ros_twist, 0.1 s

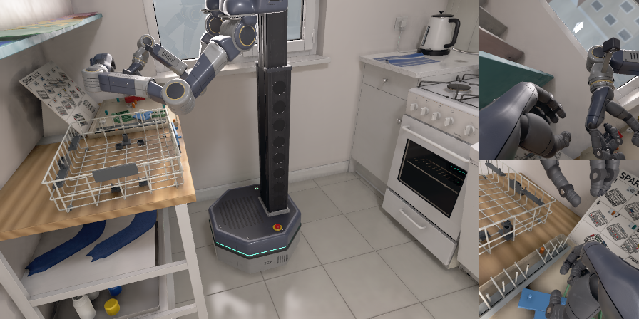R 490 -106 953, -10 27 -96, 92 38 1, 15, tips 17 26 107, 17 68 108, 6 43 74, -10 41 64, -22 39 59. L 553 -51 1073, -5 -82 -57, 3 57 -82, 21, tips 15 -29 124, 21 -65 125, 4 -65 125, -12 -65 121, -28 -67 109. Base. Camera 340 1257 1328, -19 -85 -50, -97 25 -6

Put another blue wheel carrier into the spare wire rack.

right_twist: {linear: {x: -0.012, y: 0.031, z: -0.097}, angular: {x: -0.42, y: 0.12, z: 0.46}}
right_gripper: {position: 0.024}
right_thumb: {thumb_x: -0.005, thumb_y: -0.025, thumb_z: 0.001}
right_index: {index_x: -0.005, index_y: 0.020, index_z: 0.000}
right_middle: {middle_x: 0.000, middle_y: 0.000, middle_z: 0.000}
right_ring: {ring_x: 0.000, ring_y: 0.000, ring_z: 0.000}
right_little: {little_x: 0.000, little_y: 0.000, little_z: 0.000}
left_twist: {linear: {x: 0.001, y: 0.045, z: 0.029}, angular: {x: 0.00, y: 0.00, z: 0.00}}
left_gripper: {position: 0.021}
left_thumb: {thumb_x: 0.000, thumb_y: 0.000, thumb_z: 0.000}
left_index: {index_x: 0.000, index_y: 0.000, index_z: 0.000}
left_middle: {middle_x: 0.000, middle_y: 0.000, middle_z: 0.000}
left_ring: {ring_x: 0.000, ring_y: 0.000, ring_z: 0.000}
left_little: {little_x: 0.000, little_y: 0.000, little_z: 0.000}
cmd_vel: {linear: {x: 0.000, y: 0.000}, angular: {z: 0.00}}
